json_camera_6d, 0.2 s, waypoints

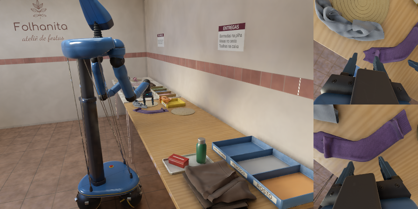R -81 -6 2287, 9 95 31, 98 -3 -20, 75. L -251 -72 2427, 30 87 38, 65 11 -75, 50. Base. Camera 720, -4 -96 -28
{"right": {"position": [-0.081, -0.006, 2.287], "rotation": [0.179, -0.326, 0.928, 0.980, -0.028, -0.199], "gripper": 0.075}, "left": {"position": [-0.251, -0.072, 2.427], "rotation": [0.700, -0.476, 0.533, 0.648, 0.109, -0.754], "gripper": 0.050}, "base": [0.000, 0.000, 0.000]}

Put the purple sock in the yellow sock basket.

{"right": {"position": [-0.081, 0.009, 2.291], "rotation": [0.175, -0.328, 0.928, 0.981, -0.026, -0.194], "gripper": 0.079}, "left": {"position": [-0.251, -0.072, 2.428], "rotation": [0.698, -0.475, 0.536, 0.652, 0.111, -0.750], "gripper": 0.050}, "base": [0.000, 0.000, -0.001]}
